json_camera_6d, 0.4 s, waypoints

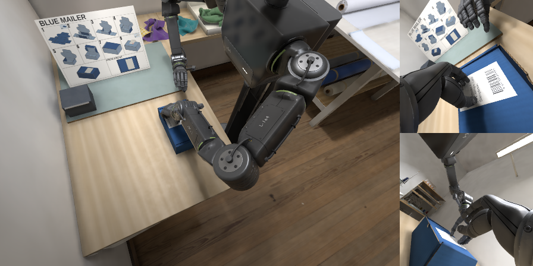R -71 -204 884, 8 100 -4, 14 -5 -99, 17, tips 13 25 105, 18 54 105, 3 54 105, -10 54 102, -23 56 92. L -116 -66 856, -9 49 87, 65 69 -32, 35, tips 13 -16 104, 17 -63 105, 3 -63 105, -10 -64 102, -23 -66 92. Base. Camera 1597, 9 -48 -87
{"right": {"position": [-0.071, -0.204, 0.884], "rotation": [0.987, -0.075, 0.145, 0.142, -0.049, -0.989], "gripper": 0.017, "thumb": [0.013, 0.025, 0.105], "index": [0.018, 0.054, 0.105], "middle": [0.003, 0.054, 0.105], "ring": [-0.010, 0.054, 0.102], "little": [-0.023, 0.056, 0.092]}, "left": {"position": [-0.116, -0.066, 0.856], "rotation": [0.752, -0.539, 0.379, 0.653, 0.686, -0.321], "gripper": 0.035, "thumb": [0.013, -0.016, 0.104], "index": [0.017, -0.063, 0.105], "middle": [0.003, -0.063, 0.105], "ring": [-0.010, -0.064, 0.102], "little": [-0.023, -0.066, 0.092]}, "base": [0.000, 0.000, 0.000]}

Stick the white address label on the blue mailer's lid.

{"right": {"position": [-0.072, -0.204, 0.884], "rotation": [0.987, -0.075, 0.144, 0.141, -0.049, -0.989], "gripper": 0.017, "thumb": [0.013, 0.025, 0.105], "index": [0.018, 0.054, 0.105], "middle": [0.003, 0.054, 0.105], "ring": [-0.010, 0.054, 0.102], "little": [-0.023, 0.056, 0.092]}, "left": {"position": [-0.089, -0.080, 0.855], "rotation": [0.752, -0.540, 0.378, 0.654, 0.681, -0.330], "gripper": 0.035, "thumb": [0.013, -0.016, 0.105], "index": [0.018, -0.063, 0.106], "middle": [0.003, -0.064, 0.105], "ring": [-0.010, -0.064, 0.102], "little": [-0.023, -0.065, 0.092]}, "base": [0.000, 0.000, 0.000]}
